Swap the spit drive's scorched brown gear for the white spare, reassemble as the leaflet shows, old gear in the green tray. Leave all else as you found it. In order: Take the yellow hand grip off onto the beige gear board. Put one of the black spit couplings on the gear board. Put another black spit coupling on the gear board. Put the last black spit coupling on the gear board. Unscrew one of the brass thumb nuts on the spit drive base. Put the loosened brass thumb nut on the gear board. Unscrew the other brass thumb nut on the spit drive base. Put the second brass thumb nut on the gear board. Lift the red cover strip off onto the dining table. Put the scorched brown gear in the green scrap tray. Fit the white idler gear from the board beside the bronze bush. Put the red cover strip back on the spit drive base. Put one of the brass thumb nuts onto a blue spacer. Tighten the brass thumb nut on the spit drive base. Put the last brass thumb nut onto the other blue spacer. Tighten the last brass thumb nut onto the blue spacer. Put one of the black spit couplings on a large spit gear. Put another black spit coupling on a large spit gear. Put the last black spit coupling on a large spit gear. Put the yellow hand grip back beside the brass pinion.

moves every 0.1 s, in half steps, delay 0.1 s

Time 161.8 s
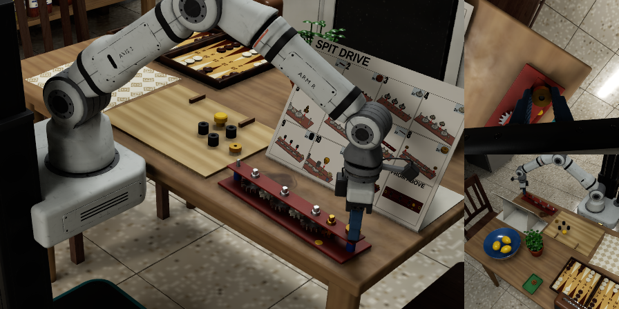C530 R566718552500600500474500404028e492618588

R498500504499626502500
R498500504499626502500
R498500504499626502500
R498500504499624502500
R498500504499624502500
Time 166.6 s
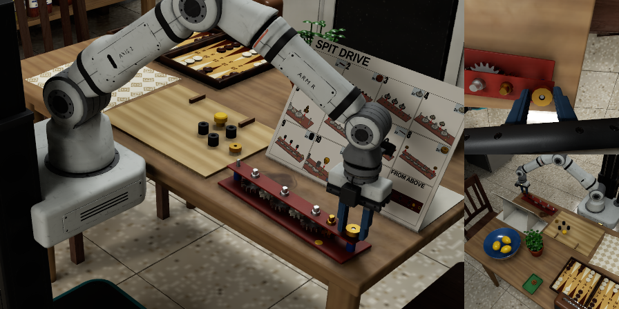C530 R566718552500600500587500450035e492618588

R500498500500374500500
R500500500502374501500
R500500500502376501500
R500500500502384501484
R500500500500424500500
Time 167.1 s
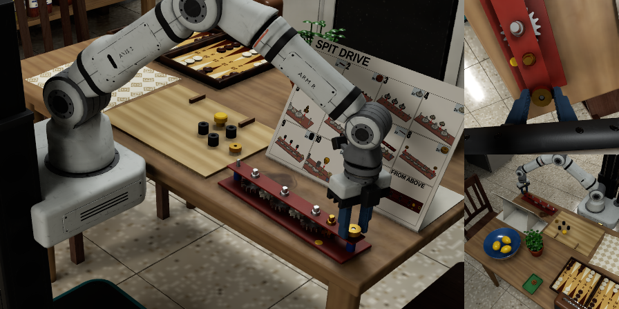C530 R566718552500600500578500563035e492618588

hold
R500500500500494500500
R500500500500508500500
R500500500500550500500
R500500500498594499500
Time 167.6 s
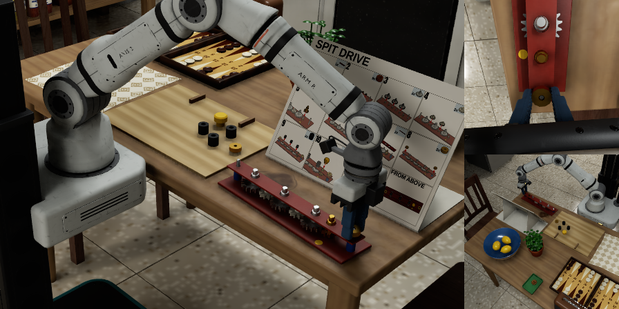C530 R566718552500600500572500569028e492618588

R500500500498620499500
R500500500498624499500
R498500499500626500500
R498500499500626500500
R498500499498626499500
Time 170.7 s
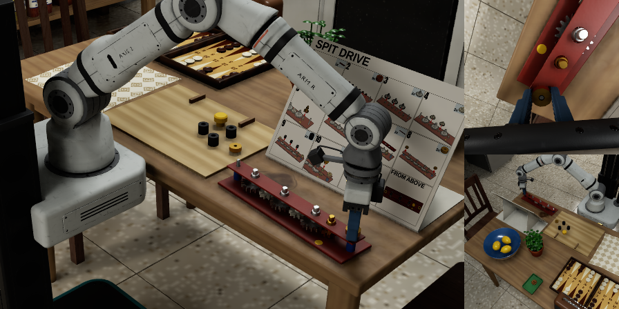C530 R566719552500600501524499597028e492618588

hold
hold
R501500498500492500500
R501500498500450500500
R500500500500406500500
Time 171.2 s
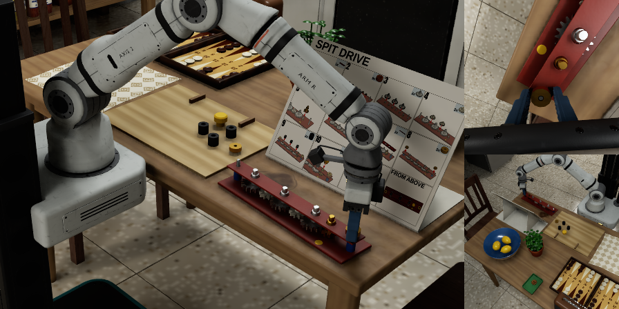C530 R566719552499600500521500598035e493618588

R500500500500380500500
R500498500502376501500
R498500499502374501500
R498500499503374499500
R500500500503376499500
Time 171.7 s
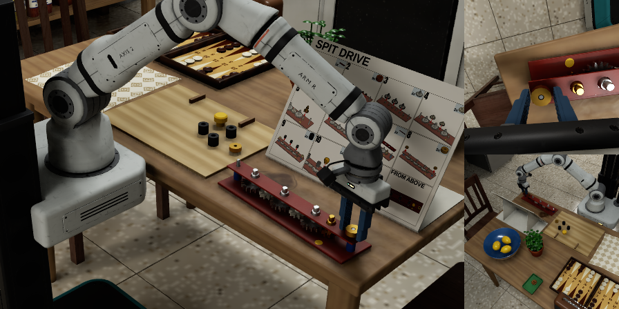C530 R566719552500600500423500564035e492618588

R500498500502376501500
R500500500500376500500
R500500500500374500500
R500500500502374501500
R502500501502374501500
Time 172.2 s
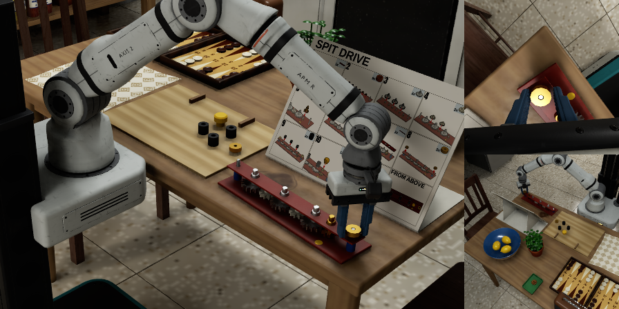C530 R566719552500600500408500460035e492618588

R500500500502376501500
R500500500500376500500
R500500500500376500500
R500498500500374500500
R500498500502374501500
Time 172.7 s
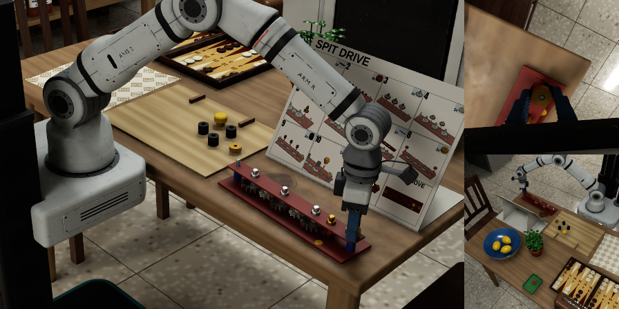C530 R566719552500600500494500400035e492618588

R500500500502376501500
R500500500502376501500
R498500499500374500500
R498500499500374500500
R500500500500376500500
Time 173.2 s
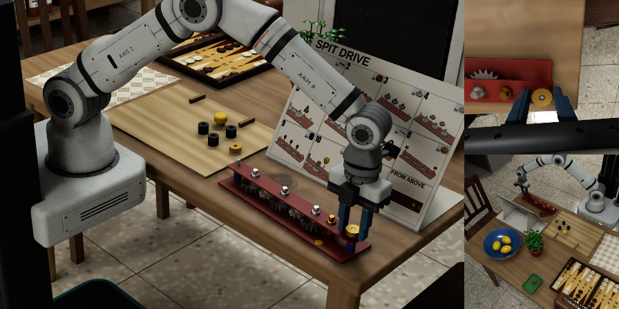C530 R566719552500600500581500441035e492618588

R502500501502376501500
R500500500502374501500
R500500500502374501500
R500498500500384500484
R500498500500424500500
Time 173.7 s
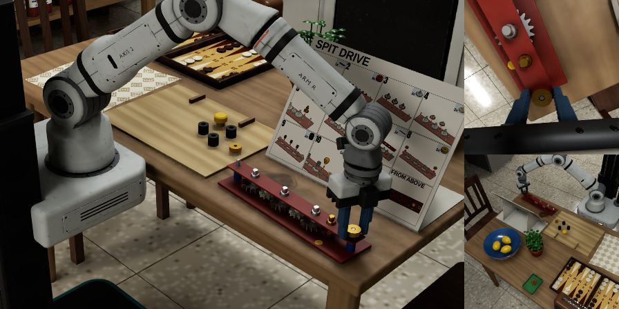C530 R566719552499600500589500546035e493618588

hold
hold
R500500500
hold
R500500500501508498500
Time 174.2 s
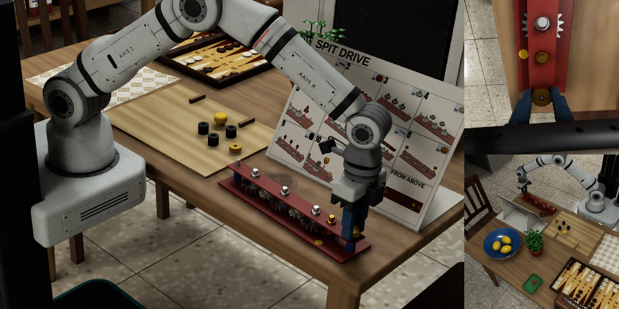C530 R566719552500600500569501573028e493618588

R500500500501548498500
R500500500500594500500
R500500500500620500500
R500500500498624499500
R498500499498626499500
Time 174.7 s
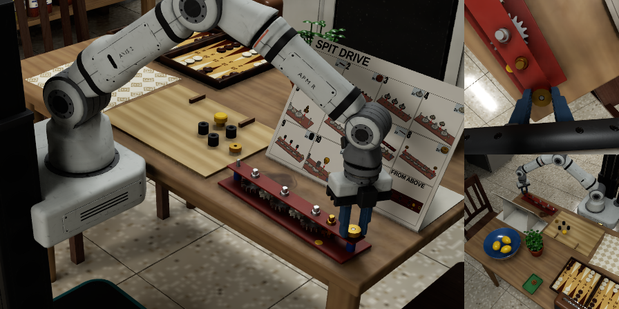C530 R566719552500600500600500505028e492618588

R498500499498626499500
R498500499500626500500
R498500499500624500500
R497500501500624500500
R497500501498626499500
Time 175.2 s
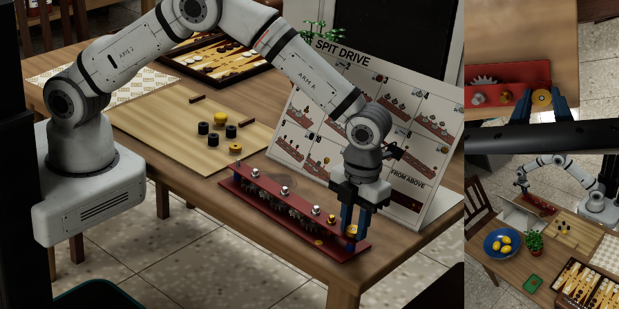C530 R566719552500600500549500413028e493618588

R497500501498626499500
R497502501499626502500
R497502501500624500500
R497502501500624500500
R497502501500626500500
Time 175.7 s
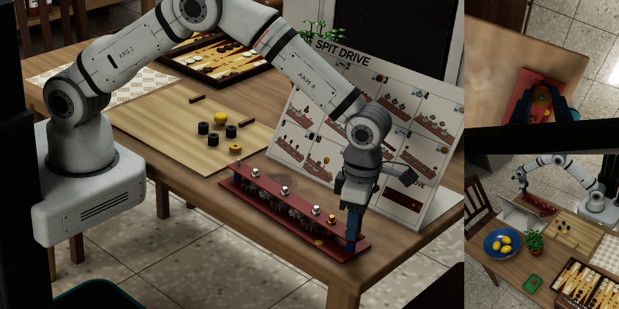C530 R566719552501600500444500417028e492618588

R497502501499626502500
R497502501499626502500
R499502502500624500500
R499502502498624499500
R499502502497624501500
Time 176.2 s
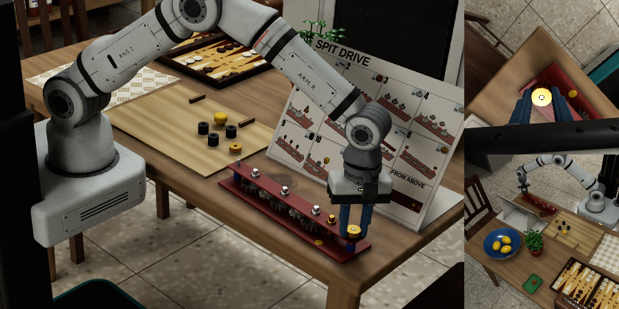C530 R566719552500600500401500513028e492618588

R497502501500626500500
R497502501500626500500
R497502501500626500500
R497502501498624499500
R497502501497624501500
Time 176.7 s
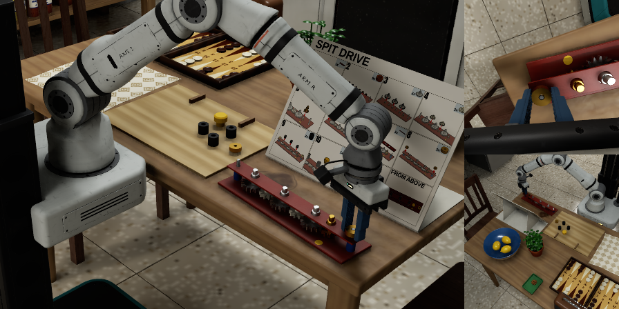C530 R566719552500600500468500595028e492618588

R497502501497618501500
R497502501500576500500
R497502501500532500500
hold
hold
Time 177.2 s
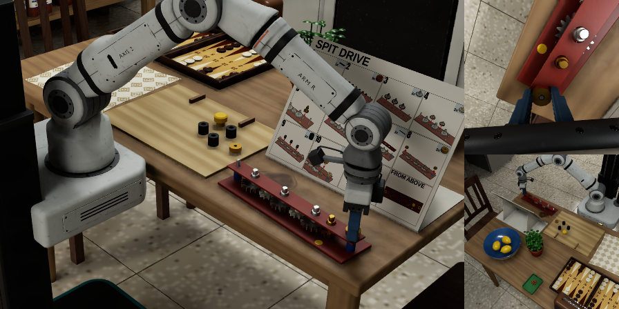C530 R566719552500600500524500597028e493618588

R497502501500498500514
R497502501499498502507
hold
R502498501
hold
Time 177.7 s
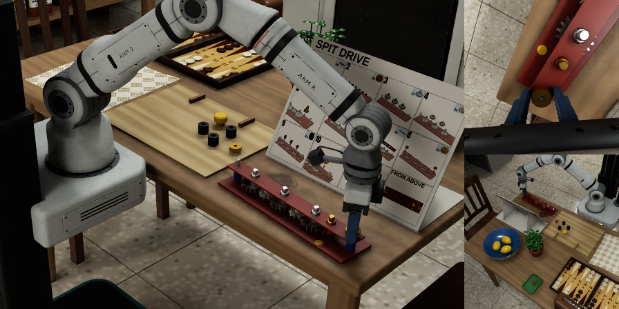C530 R566719552499600500523500597035e493618588

hold
R500500500500492500500
R500500500501454498500
R500500500501414498500
R500500500500390500500
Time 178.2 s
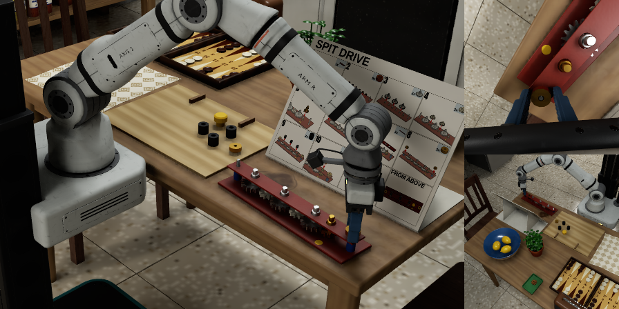C530 R566719552500600500493500600035e492618588

R500500500500386500500
R500500500502386501500
R500498500502386501500
R500500500502384501500
R500500500500384500500
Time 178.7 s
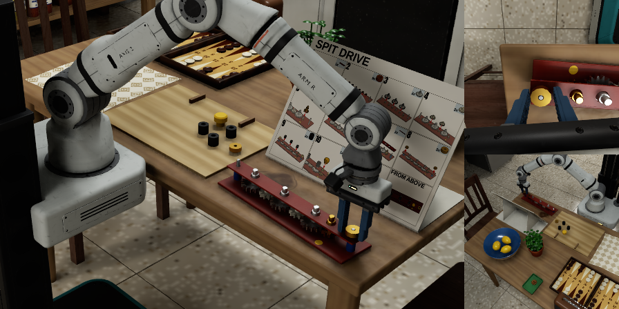C530 R566719552500600500417500555035e493618588

R500500500500386500500
R500498500502386501500
R500500500502386501500
R501500498502386501500
R500500500500384500500
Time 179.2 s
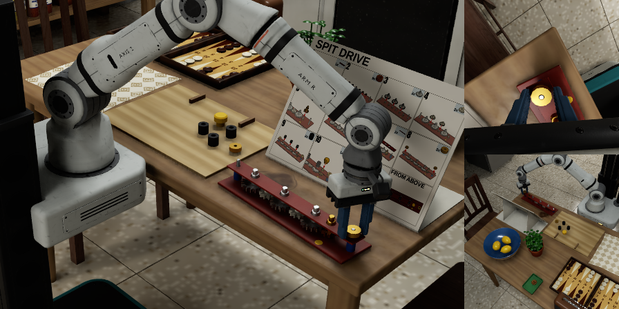C530 R566719552500600500409500458035e493618588

R500500500500384500500
R497500501502386501500
R500500500502386501500
R500500500500386500500
R500500500500392500484
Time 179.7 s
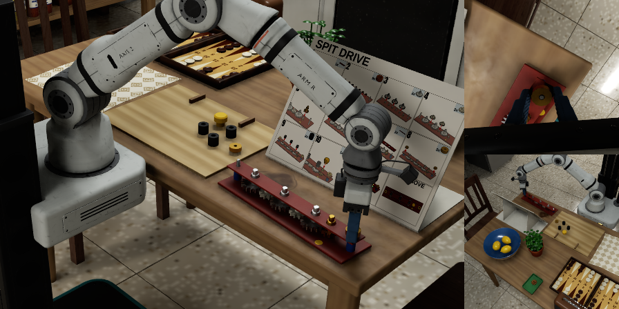C530 R566719552500600500498500400035e493618588

R500498500500430500500
R500500500500472500500
hold
R499500502500508500500
R499500502500550500500
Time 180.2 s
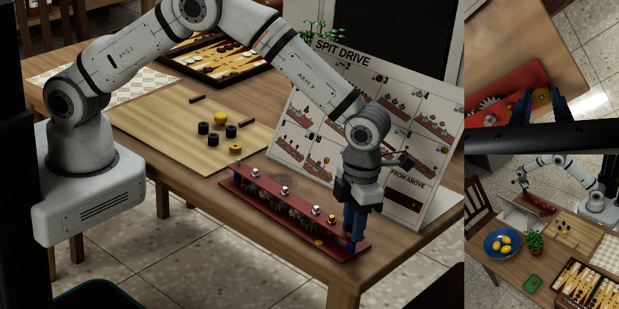C530 R566719552500600500527500404028e492618588

R499500502500596500500
R499500502500622500500
R499500502500626500500
R500500500498626499500
R500500500498624499500
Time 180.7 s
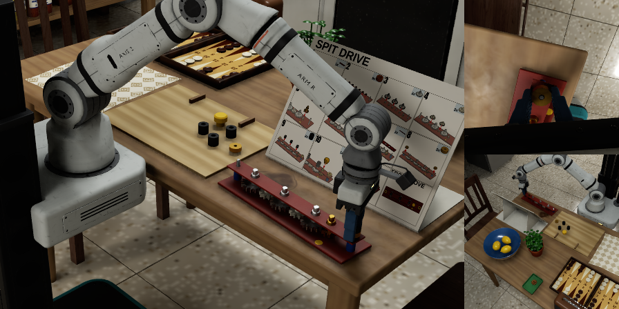C530 R566719552500600500435500424028e492618588

R500500500500624500500
R500500500500626500500
R500500500500626500500
R498500499497626501500
R498500499497626501500
